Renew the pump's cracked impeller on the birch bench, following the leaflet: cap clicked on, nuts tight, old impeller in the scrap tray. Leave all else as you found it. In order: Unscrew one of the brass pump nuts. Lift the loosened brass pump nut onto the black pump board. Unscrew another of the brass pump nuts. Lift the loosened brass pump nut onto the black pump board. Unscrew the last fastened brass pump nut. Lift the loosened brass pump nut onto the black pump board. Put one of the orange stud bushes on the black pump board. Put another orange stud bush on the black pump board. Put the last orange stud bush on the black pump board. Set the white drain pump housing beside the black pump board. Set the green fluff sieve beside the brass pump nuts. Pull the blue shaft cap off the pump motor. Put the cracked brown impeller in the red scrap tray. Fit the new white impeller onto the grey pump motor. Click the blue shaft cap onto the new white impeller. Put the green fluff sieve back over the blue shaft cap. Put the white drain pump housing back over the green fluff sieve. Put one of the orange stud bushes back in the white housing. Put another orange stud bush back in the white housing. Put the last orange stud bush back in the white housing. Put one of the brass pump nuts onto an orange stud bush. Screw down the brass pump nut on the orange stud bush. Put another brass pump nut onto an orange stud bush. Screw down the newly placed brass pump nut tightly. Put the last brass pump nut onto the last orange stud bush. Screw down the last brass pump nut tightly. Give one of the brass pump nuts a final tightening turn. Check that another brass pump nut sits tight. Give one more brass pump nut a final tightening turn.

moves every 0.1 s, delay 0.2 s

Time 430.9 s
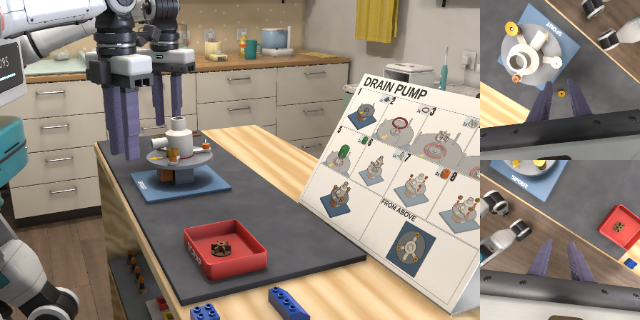C519 R450568455501600501576500435034e399511399 L459575527499600498406500533033e417511591

L505503511500482500500
L504504511500482500500
L504504510500483500500
L504505510500483500500
L504506509500483500500
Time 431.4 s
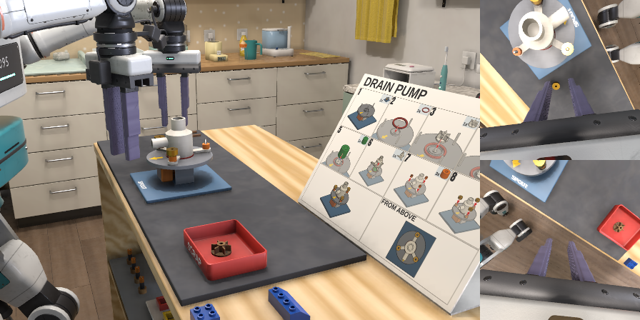C519 R450568455501600501576500435034e399511399 L463576533500600497400500499037e416511595

L503506508500483500500
L503506507500482500500
L503508507501482500503
L503509506501483500500
L503510505500483500500
